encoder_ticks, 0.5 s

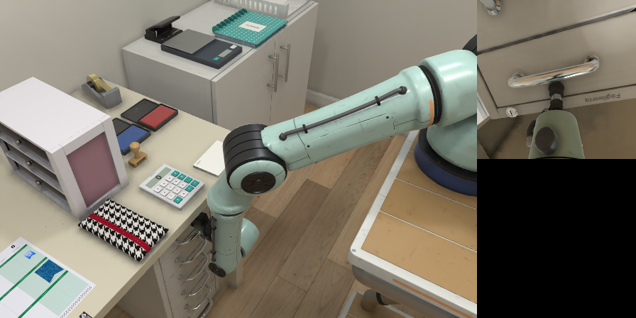R joints -37 107 -8 71 37 -64 5, 830 99 577, 94 1 -34, -1 100 0, 40. Camera 321 601 1458, 40 -62 -68, -84 -54 0
1624,3266,1958,2851,2474,1322,2105,40

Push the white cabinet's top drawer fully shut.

1610,3256,1964,2891,2478,1297,2120,40
